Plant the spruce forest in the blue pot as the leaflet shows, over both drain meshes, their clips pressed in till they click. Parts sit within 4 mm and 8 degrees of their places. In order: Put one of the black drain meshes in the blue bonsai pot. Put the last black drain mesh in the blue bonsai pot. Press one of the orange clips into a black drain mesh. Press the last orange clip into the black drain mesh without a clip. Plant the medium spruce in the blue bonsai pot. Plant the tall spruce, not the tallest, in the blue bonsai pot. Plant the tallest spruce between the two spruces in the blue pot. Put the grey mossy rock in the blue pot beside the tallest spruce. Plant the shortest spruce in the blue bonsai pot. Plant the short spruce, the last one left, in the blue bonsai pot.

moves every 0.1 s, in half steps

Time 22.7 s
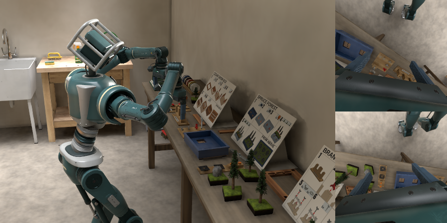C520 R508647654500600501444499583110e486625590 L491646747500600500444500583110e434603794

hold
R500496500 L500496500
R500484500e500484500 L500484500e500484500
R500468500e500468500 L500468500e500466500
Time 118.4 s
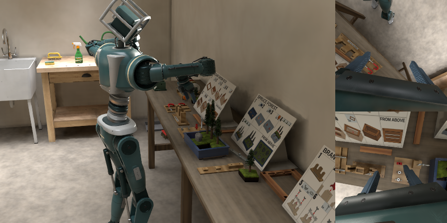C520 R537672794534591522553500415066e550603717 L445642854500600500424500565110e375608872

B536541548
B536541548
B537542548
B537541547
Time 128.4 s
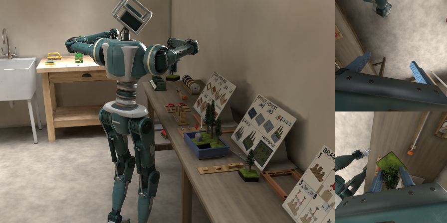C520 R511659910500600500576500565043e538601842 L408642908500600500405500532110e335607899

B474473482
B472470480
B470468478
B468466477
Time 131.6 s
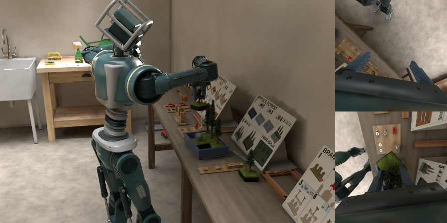C520 R544660751500600500593499536043e547600677 L451642793500600500425500566110e382607812

R449510437500472500500
R445512426498466501500
R445512419498464501500
R454510413498462501500
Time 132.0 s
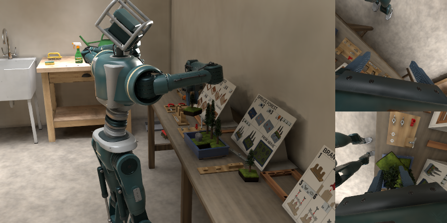C520 R533662736501600501581499558043e552600665 L451642793500600500425500566110e382607812

R466506411498462501500
R480504407499462503500
R491502406499462503500
R504502407498462501500
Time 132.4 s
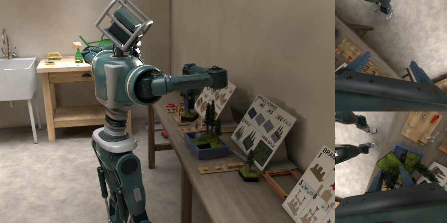C520 R529663719500600501565499576043e554601648 L451642793500600500425500566110e382607812

R515504415498462501500e497500411
R529510423498462501500e492504412
R539514433500464500500e488510424
R553520441500464500500e485512427
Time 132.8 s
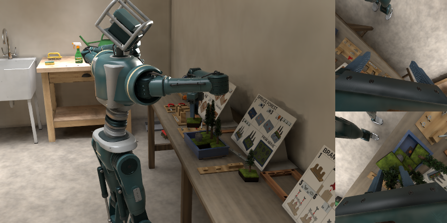C520 R536665701500600501539499592043e553603630 L451642793500600500425500566110e382607812

R560526448500464500500
R558540457498466501500
R554550466500470500500
R539560475500480500500
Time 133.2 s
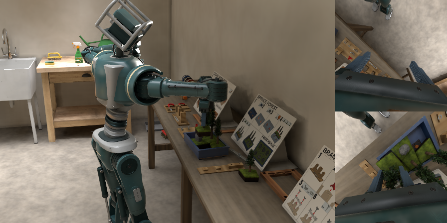C520 R548675692500600500517500599043e550607618 L451642793500600500425500566110e382608812

R523562484500488500500
R511552491500494500500
R503536498
R501518502
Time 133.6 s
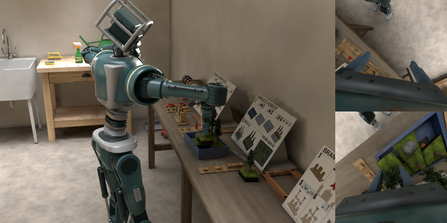C520 R550685690499600500513500599043e549611617 L451642793500600500425500566110e382608812

hold
hold
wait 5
R491498501500498500500
R485502502500496500500
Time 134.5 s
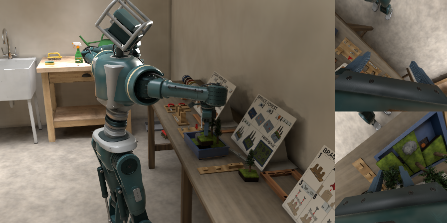C520 R550685691500600500513500599043e550612618 L451642793500600500425500566110e382608812

R488512503
R497524502
R500526500
R500522500
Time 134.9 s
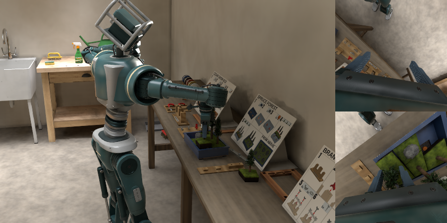C520 R548689691499600500511500599043e550614619 L451642793500600500425500566110e382608812

R500522500
R500528500
R500528500
R500526500
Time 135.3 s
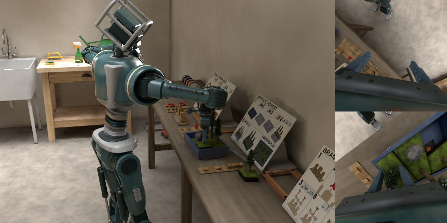C520 R548695691500600500512500599043e550616620 L451642793500600500425500566110e382608812

R500520500e502500508
R500514500e501502506
R500506500e500502500
R500502500e500502500
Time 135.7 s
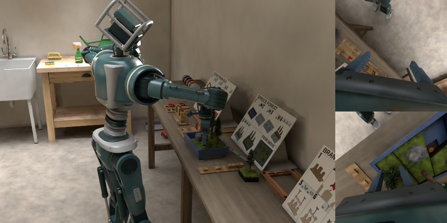C520 R548698691500600500512500599043e550617621 L451642793500600500425500566110e382607812

Re500500500
hold
R500502500500500500515
hold
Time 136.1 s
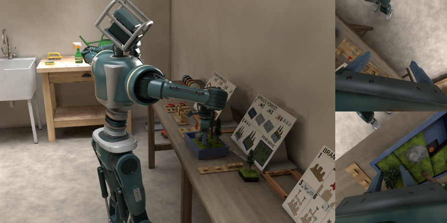C520 R548698691500600500512500599051e550617621 L451642793500600500425500566110e382608812

hold
hold
R500496500
R500478500
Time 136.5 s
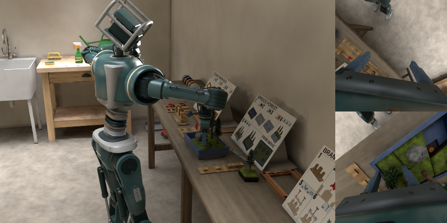C520 R548698691500600500512500599058e550617621 L451642793500600500425500566110e382608812

R502456499500500500507
R502434496
R505422492
R521426472499504503500
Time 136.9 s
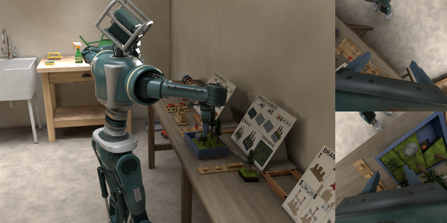C520 R549683690500600500512500599065e549612617 L451642793500600500425500566110e382608812

R539442452500506504500
R552462435502508508500
R559476423501508509500
R562486420501510509500e465490444
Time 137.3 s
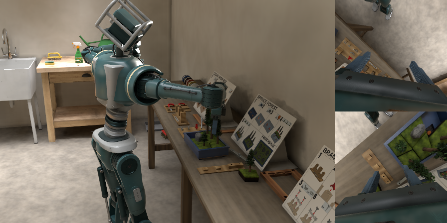C520 R559676678495600501517499599065e543609605 L451642793500600500425500566110e382608812

R565492420502510511500
R566498422503512512500
R563504421503514512500
R563508421503516512500
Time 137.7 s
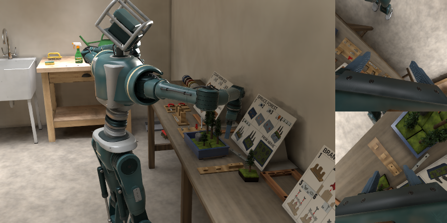C520 R574676658486599505527499596065e538609597 L451642793500600500425500566110e382607812

R565510420503516512500
R566508422503514512500
R566504422503514512500
R561502427504512511500
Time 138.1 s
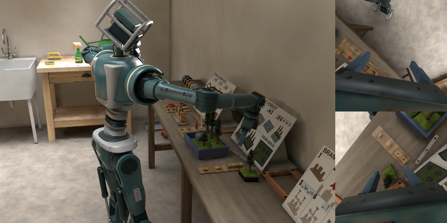C520 R587677642477597509537500593065e537610596 L451642793500600500425500566110e382607812

R557500432503510510500
R546500448501508506500
R533498465502506503500
R517500481
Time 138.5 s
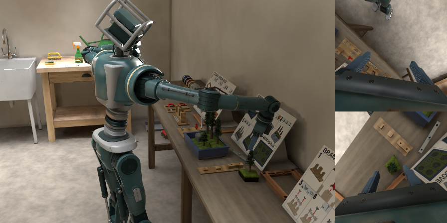C520 R595677632473595513542500591065e540611600 L451642793500600500425500566110e382607812

R505500492
hold
hold
R499522503
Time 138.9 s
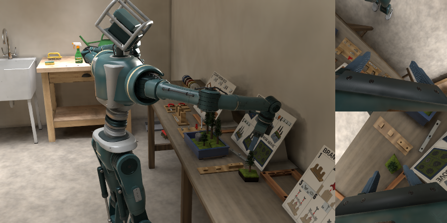C520 R596677631473596513542499591065e540611600 L451642793500600500425500566110e382607812

R499542505e508502509
R499558505e507508512
R500560504500498500500
R499564503
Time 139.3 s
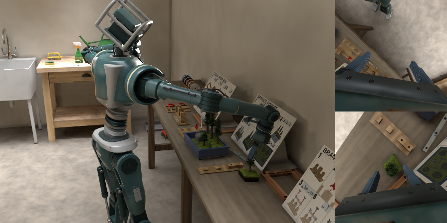C520 R595689632473595512541500591065e542613603 L451642793500600500425500566110e382607812

R501562502
R500556500
R500546500
R500526500
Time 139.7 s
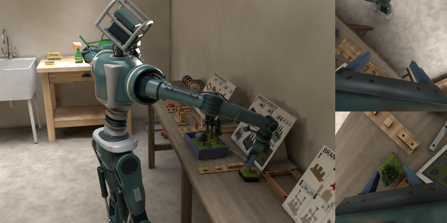C520 R595700632473595512541500591065e543618606 L451642793500600500425500566110e381607812

hold
R500500500
R500500500500500500460
R500500500500500500460
R500500500500500500460
